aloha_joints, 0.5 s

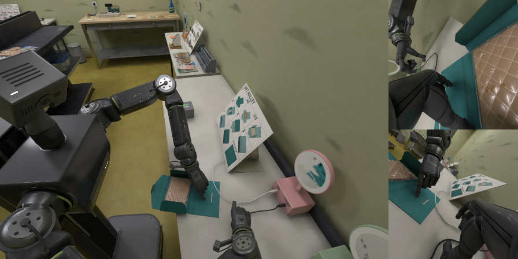R joints 72 40 -81 73 128 -51 -68, 590 -111 63, 6 30 -95, 18 93 31, 31, tips 12 9 91, 13 70 91, 5 36 63, -8 34 55, -18 33 50. L joints 103 31 -131 113 43 -24 39, 480 40 13, 23 7 -97, -33 94 -1, 56, tips 16 8 104, 13 -85 105, 5 -36 63, -8 -34 55, -18 -33 50. Torso joints 696. Base. Camera 429 -382 759, 5 74 -67, 100 -6 0
[1.791, 0.544, -2.282, 1.972, 0.749, -0.413, 0.687, 0.70, 0.016, 0.008, 0.104, 0.013, -0.085, 0.105, 0.005, -0.036, 0.063, -0.008, -0.034, 0.055, -0.018, -0.033, 0.050, 1.260, 0.703, -1.418, 1.271, 2.230, -0.895, -1.187, 0.39, 0.012, 0.009, 0.091, 0.013, 0.070, 0.091, 0.005, 0.036, 0.063, -0.008, 0.034, 0.055, -0.018, 0.033, 0.050, 0.696, 0.000, 0.000, 0.000]

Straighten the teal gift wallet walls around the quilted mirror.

[1.801, 0.439, -2.306, 1.772, 0.889, -0.342, 0.669, 0.63, 0.014, 0.003, 0.105, 0.013, -0.085, 0.105, 0.005, -0.036, 0.063, -0.008, -0.034, 0.055, -0.018, -0.034, 0.049, 1.260, 0.700, -1.418, 1.267, 2.231, -0.897, -1.189, 0.39, 0.013, 0.009, 0.090, 0.013, 0.069, 0.091, 0.005, 0.036, 0.063, -0.008, 0.034, 0.055, -0.018, 0.033, 0.050, 0.696, 0.000, 0.000, 0.000]
